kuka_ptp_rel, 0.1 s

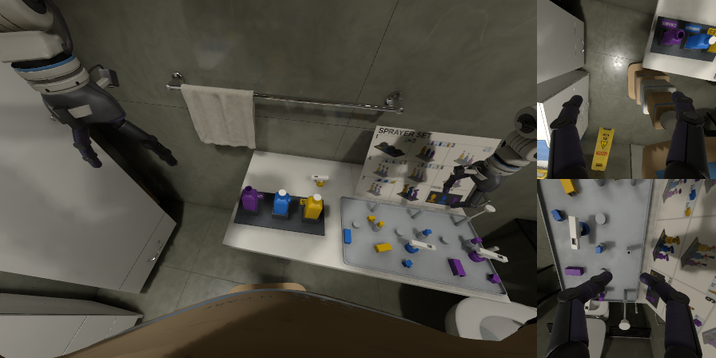R joints 95 54 -130 41 -67 29 94, 382 -619 177, 0 1 -100, 98 -20 -1, 40, tips 0 -29 146, 0 27 147. L joints 146 31 -124 113 -71 42 -105, 342 255 426, 0 0 -100, 0 -100 0, 126, tips 0 75 146, 0 -74 147. Torso joints 623. Base. Camera 91 -5 685, 61 -2 -79, -3 -100 0

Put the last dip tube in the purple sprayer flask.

R: PTP_REL {A1 -1.02, A2 -0.78, A3 -0.04, A4 -2.57, A5 -0.29, A6 1.33, A7 -1.06}
L: PTP_REL {A1 -0.04, A2 0.03, A3 0.03, A4 0.11, A5 0.04, A6 -0.08, A7 0.11}
